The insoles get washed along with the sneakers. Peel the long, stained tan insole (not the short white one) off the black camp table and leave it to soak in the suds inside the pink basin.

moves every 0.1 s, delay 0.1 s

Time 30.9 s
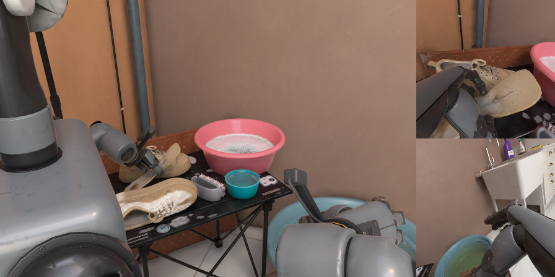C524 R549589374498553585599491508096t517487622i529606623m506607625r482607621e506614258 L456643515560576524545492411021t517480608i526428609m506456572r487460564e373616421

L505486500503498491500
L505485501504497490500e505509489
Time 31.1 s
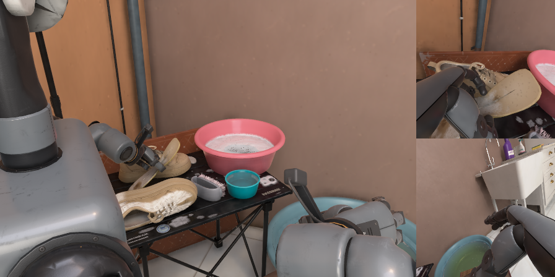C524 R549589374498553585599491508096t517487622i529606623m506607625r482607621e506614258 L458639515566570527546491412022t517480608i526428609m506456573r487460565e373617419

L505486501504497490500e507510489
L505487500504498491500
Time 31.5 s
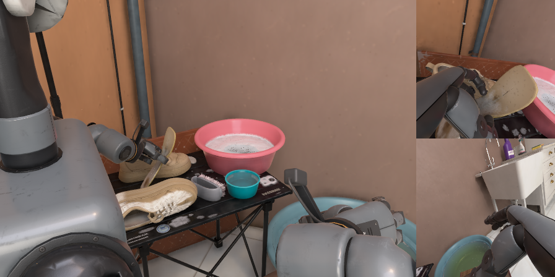C524 R549589374498553585599491508096t517487622i529606623m506607625r482607621e506614258 L460634516573560533548490413022t517480608i526428609m506456573r487460565e375620415

L504481501503498492500
L505475501503499494500
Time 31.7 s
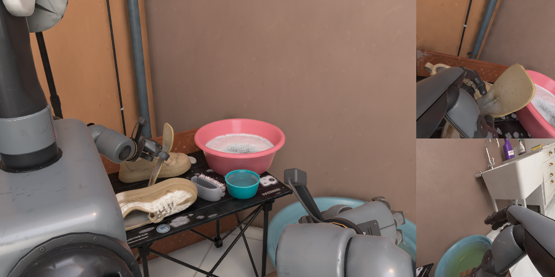C524 R549589374498553585599491508096t517487622i529606623m506607625r482607621e506614258 L461629516576553537549489414022t517480608i526428609m506456573r487460565e377622414

L505473500502499496500
L503475500501499497500
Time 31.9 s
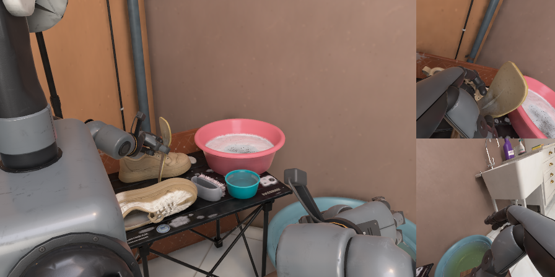C524 R549589374498553585599491508096t517487622i529606623m506607625r482607621e506614258 L462624516578551538549489414022t517480608i526428609m506456573r487460565e377622414

L501485500
hold
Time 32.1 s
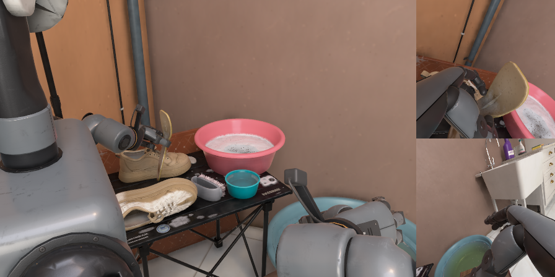C524 R549589374498553585599491508096t517487622i529606623m506607625r482607621e506614258 L462619516578549538550488414022t517480608i526428609m506456573r487460565e377622416

hold
hold
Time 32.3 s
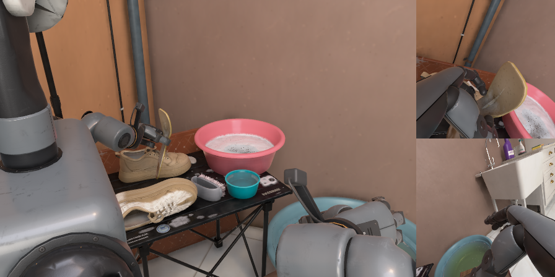C524 R549589374498553585599491508096t517487622i529606623m506607625r482607621e506614258 L462619516578549538550488414022t517480608i526428609m506456573r487460565e377622416

hold
hold
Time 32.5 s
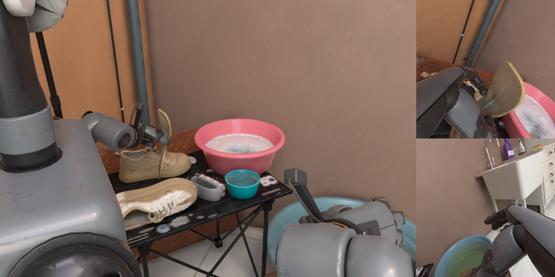C524 R549589374498553585599491508096t517487622i529606623m506607625r482607621e506614258 L462619516578549538550488414022t517480608i526428609m506456573r487460565e377622416

hold
hold
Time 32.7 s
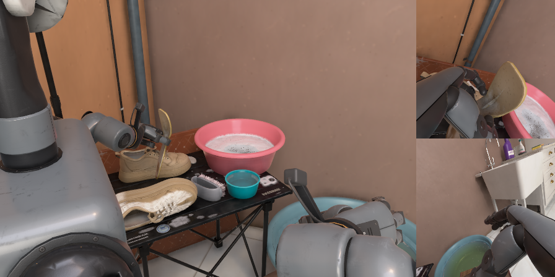C524 R549589374498553585599491508096t517487622i529606623m506607625r482607621e506614258 L462619516578549538550488414022t517480608i526428609m506456573r487460565e377622416

hold
hold
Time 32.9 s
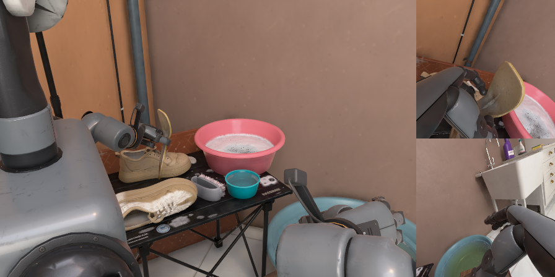C524 R549589374498553585599491508096t517487622i529606623m506607625r482607621e506614258 L462619516578549538550488414022t517480608i526428609m506456573r487460565e377622416

hold
hold
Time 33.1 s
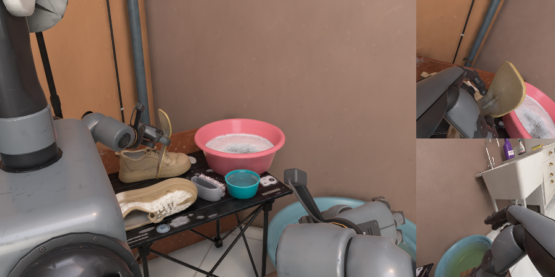C524 R549589374498553585599491508096t517487622i529606623m506607625r482607621e506614258 L462619516578549538550488414022t517480608i526428609m506456573r487460565e377622416

hold
hold
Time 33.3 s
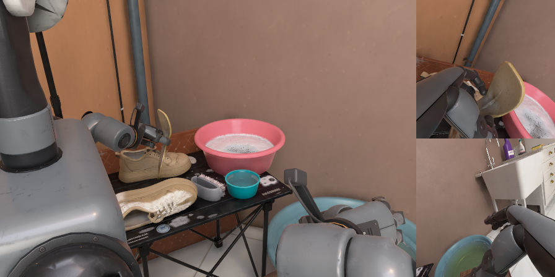C524 R549589374498553585599491508096t517487622i529606623m506607625r482607621e506614258 L462619516578549538550488414022t517480608i526428609m506456573r487460565e377622416

L503489501
L506478501
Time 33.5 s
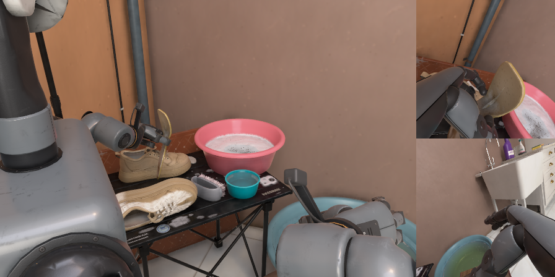C524 R549589374498553585599491508096t517487622i529606623m506607625r482607621e506614258 L462619517578549538550488414022t517480608i526428609m506456573r487460565e377622416

L508468501500501500500e506499520
L510462502
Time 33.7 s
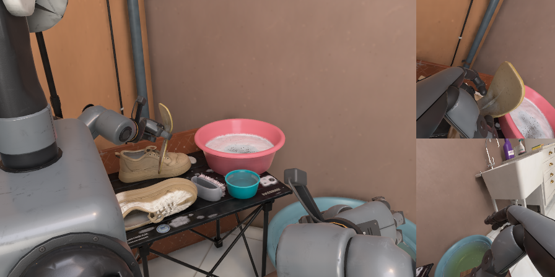C524 R549589374498553585599491508096t517487622i529606623m506607625r482607621e506614258 L464613517578549538549488414022t517480608i526428609m506456573r487460565e378622419

L514460503500501500500
L519461505
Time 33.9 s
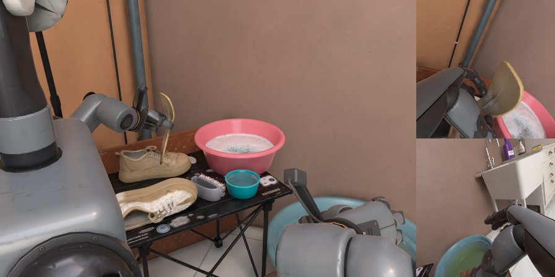C524 R549589374498553585599491508096t517487622i529606623m506607625r482607621e506614258 L467604517579549538549488413022t517480608i526428609m506456573r487460565e380621425

L526465510501502499500
L533472514501503499500
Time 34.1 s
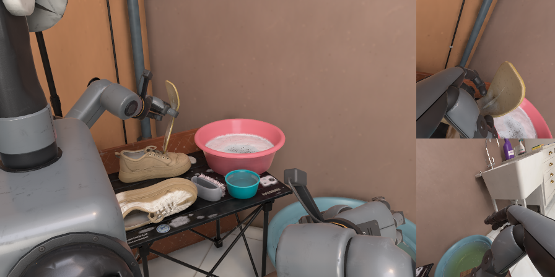C524 R549589374498553585599491508096t517487622i529606623m506607625r482607621e506614258 L471596519579548537548488413022t517480608i526428609m506456573r487460565e382620433

L539484517500503499500e529492538
L542493520500503499500e531493533
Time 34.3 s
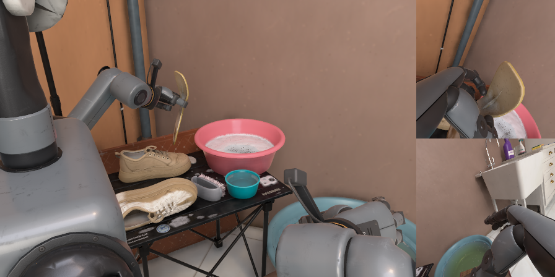C524 R549589374498553585599491508096t517487622i529606623m506607625r482607621e506614258 L481590523581547535545488412022t517480608i526428609m506456573r487460565e391616447

L542498523501503499500e531493528
L540500526501503499500e529492524
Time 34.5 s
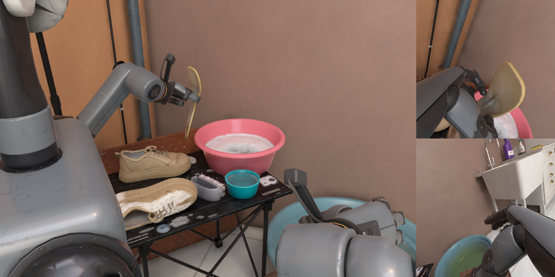C524 R549589374498553585599491508096t517487622i529606623m506607625r482607621e506614258 L488589527582547533543488411022t517480608i526428609m506456573r487460565e394616450

L538501529501504499500e530491522
L537501532500506499500e530491520
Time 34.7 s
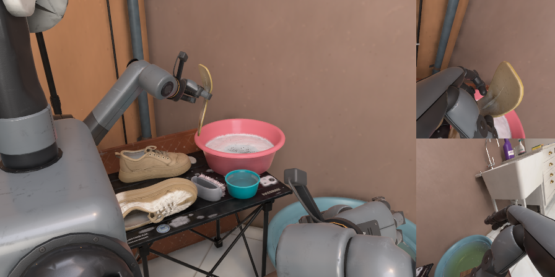C524 R549589374498553585599491508096t517487622i529606623m506607625r482607621e506614258 L497589533583547532541488410022t517480608i526428609m506456573r487460565e400614456

L535503534501506498500e530490517
L532505535501506498500e528491514
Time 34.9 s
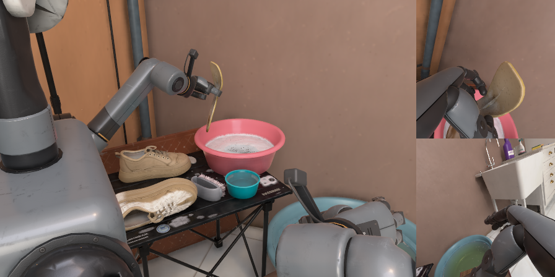C524 R549589374498553584599491508096t517487622i529606623m506607625r482607621e507614258 L504589540584546528537488408022t517480608i526428609m506456573r487460565e407612461

L528514531501505498500e525495509
L524523525501504499500e521500504
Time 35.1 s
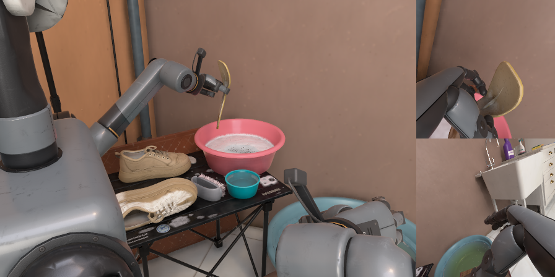C524 R549589374498553584599491508096t517487622i529606623m506607625r482607621e506614258 L512592550586544523532488406022t517480608i526428609m506456573r487460565e416609466

L517531516
L512536510
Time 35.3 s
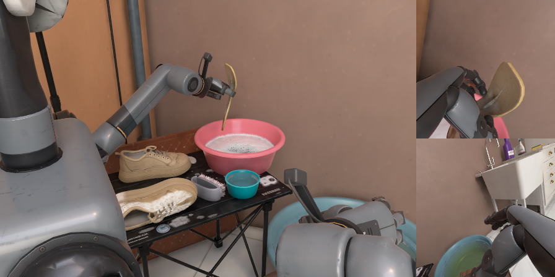C524 R549589374498553584599491508096t517487622i529606623m506607625r482607621e506614258 L516596553587544522530488405022t517480608i526428609m506456573r487460565e418609466

L508539506
L507539505
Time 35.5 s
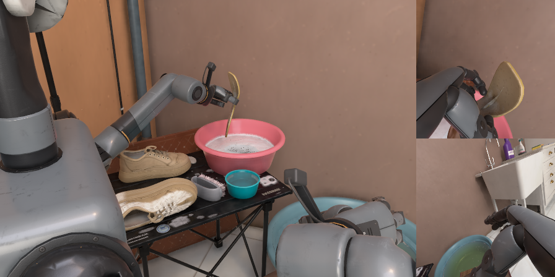C524 R549589374498553585599491508096t517487622i529606623m506607625r482607621e506614258 L518604555587544522530488405022t517480608i526428609m506456573r487460565e420610465

L507540504e507512492
L507538504e509512492
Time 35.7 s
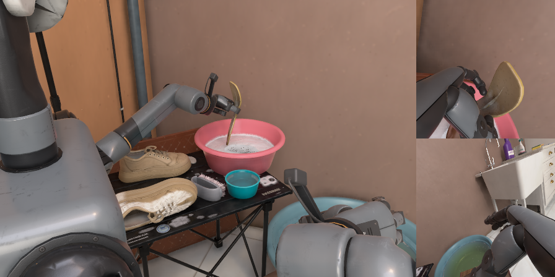C524 R549589374498553585599491508096t517487622i529606623m506607625r482607621e506614258 L519612556587544522530488405022t517480608i526428609m506456573r487460565e421612464

L507537504
L507534503
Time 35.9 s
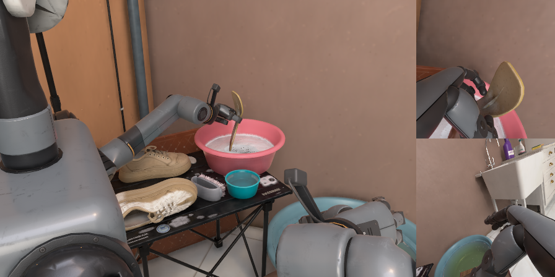C524 R549589374498553584599491508096t517487622i529606623m506607625r482607621e507614258 L521623557587544522530488405022t517480608i526428609m506456573r487460565e424615462

L506527502499500503500
L505519502498500507500
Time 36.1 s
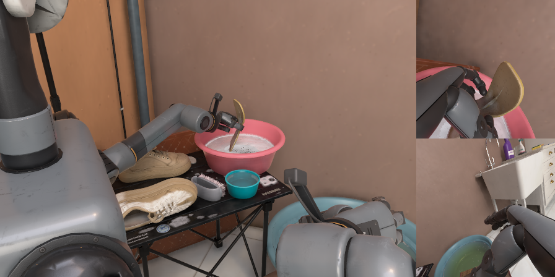C524 R549589374498553584599491508096t517487622i529606623m506607625r482607621e507614258 L522628557587545522530488405022t517480608i526428609m506456573r487460565e424616462

L505513502498500509500
L506512502498499509500
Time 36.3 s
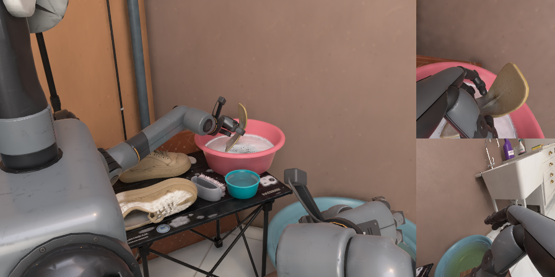C524 R549589374498553585599491508096t517487622i529606623m506607625r482607621e507614258 L524632558584550521531489405022t517480608i526428609m506456573r487460565e426615462

L506512501498500509500
L506511501498500509500
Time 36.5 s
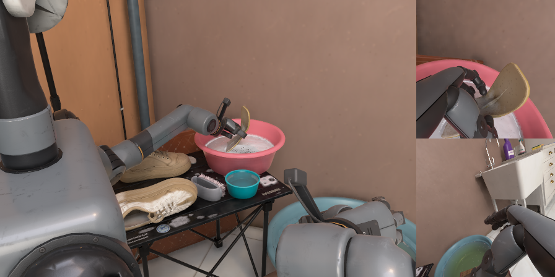C524 R549589374498553585599491508096t517487622i529606623m506607625r482607621e507614258 L525635558580556521532489406022t517480608i526428609m506456573r487460565e429614463

L506510501498500509500e510489507
L505510501498500509500e510487508
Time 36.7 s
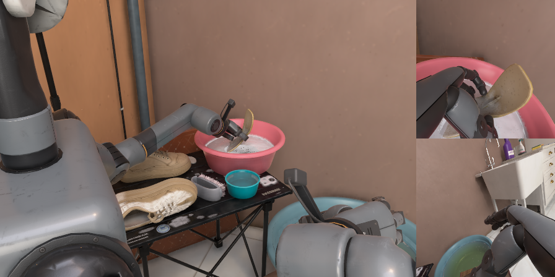C524 R549589374498553585599491508096t517487622i529606623m506607625r482607621e507614258 L526638559576563519532490406022t517480608i526428609m506456573r487460565e432611465

L505511501498500510500e511487507
L505510501499500510500e513488507
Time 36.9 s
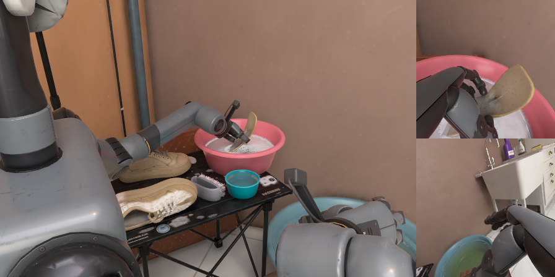C524 R549589374498553585599491508096t517487622i529606623m506607625r482607621e506614258 L527640559572567518533490406022t517480608i526428609m506456573r487460565e433609466

L506510501499500509500e514489506
L506510501498500508500e515488506
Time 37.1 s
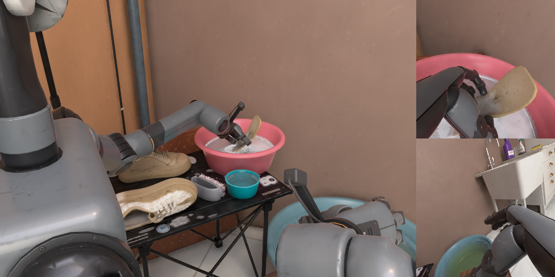C524 R549589374498553585599491508096t517487622i529606623m506607625r482607621e506614258 L528643559566573517534492406022t517480608i526428609m506456573r487460565e437606468

L505508501498500507500e513489504
L503506501499500506500e511491503
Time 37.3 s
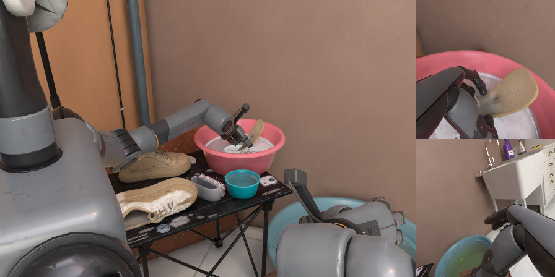C524 R549589374498553585599491508096t517487622i529606623m506607625r482607621e506614258 L529645559563576516534492406022t517480608i526428609m506456573r487460565e439604469

L501503500499500504500
hold
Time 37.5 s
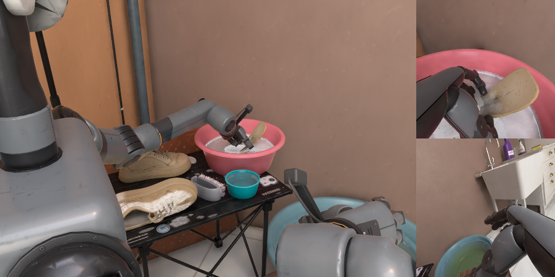C524 R549589374498553585599491508096t517487622i529606623m506607625r482607621e506614258 L530646559560579516534492406022t517480608i526428609m506456573r487460565e442602470

hold
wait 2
Lt500500501i500500501m500500501
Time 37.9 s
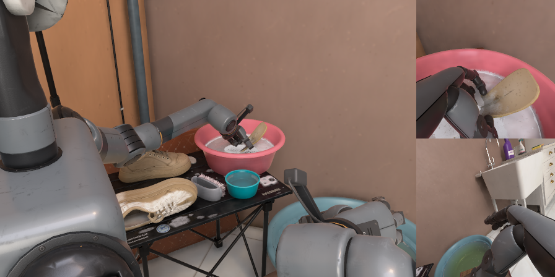C524 R549589374498553585599491508096t517487622i529606623m506607625r482607621e506614258 L529646559559579515534492406022t517480608i526428609m506456573r487460565e442602470

L500500500t499504506i500495507r500500501
Lt500511510i501490510m500500501
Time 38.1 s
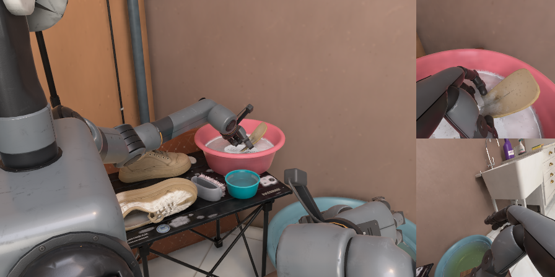C524 R549589374498553585599491508096t517487622i529606623m506607625r482607621e506614258 L529646559559579515534492406024t517482610i526426612m506456574r487460565e442602470

Lt500512509i501489509m500500501r500500501
Li501491505r500500501
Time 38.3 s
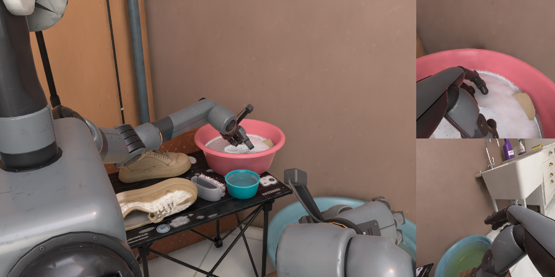C524 R549589374498553585599491508096t517487622i529606623m506607625r482607621e506614258 L529646559559579515534492406034t517488616i527419618m506456574r487460566e442602470

Lt500504502
Lt500502501
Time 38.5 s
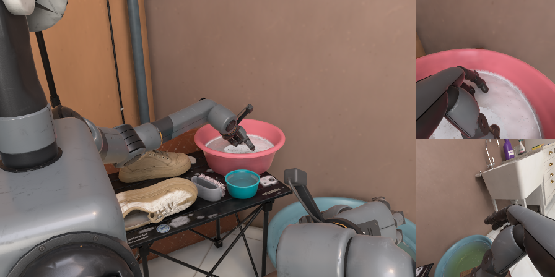C524 R549589374498553585599491508096t517487622i529606623m506607625r482607621e506614258 L529646559559579515534492406042t517494619i527413621m506456575r487460567e442602470

L500499500
L500497500e498495504
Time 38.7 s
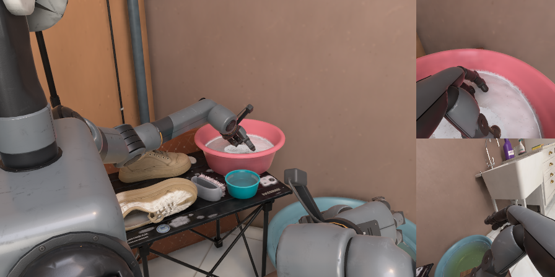C524 R549589374498553585599491508096t517487622i529606623m506607625r482607621e506614258 L530646559559579515534492406043t517494620i527413621m506456575r487460567e442602470

L500495501e497493505
L499491499e495493505
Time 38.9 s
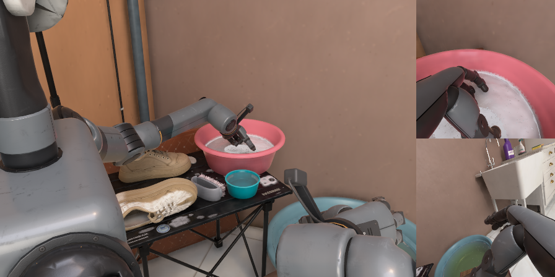C524 R549589374498553585599491508096t517487622i529606623m506607625r482607621e507614258 L530645560560579516534492406044t517495620i527413621m506456575r487460567e441600471

L497484496e490491506
L495475494t500505504i500495504e485485509
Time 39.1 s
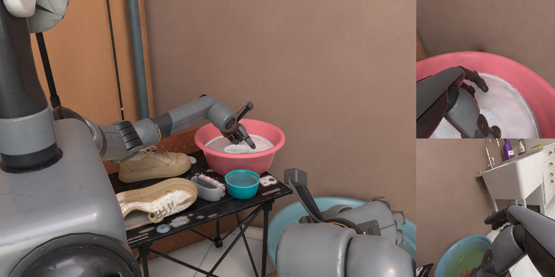C524 R549589374498553585599491508096t517487622i529606623m506607625r482607621e506614258 L529642559559579516535492406044t517495620i527413621m506456575r487460567e439599472

L494468492t500510504i501489504e482482510
L493465489t500510503i501492503e480482509
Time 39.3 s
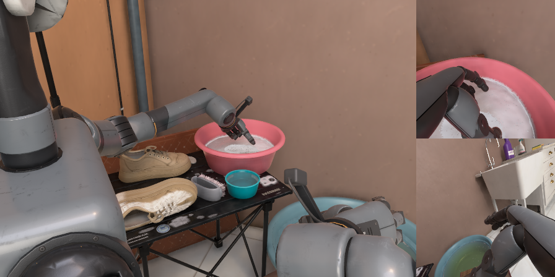C524 R549589374498553585599491508096t517487622i529606623m506607625r482607621e506614258 L528637558560579516535493406049t517498622i528409624m506456575r487460567e437597473

L491463487i500495500e480485507
L489462485e479487505
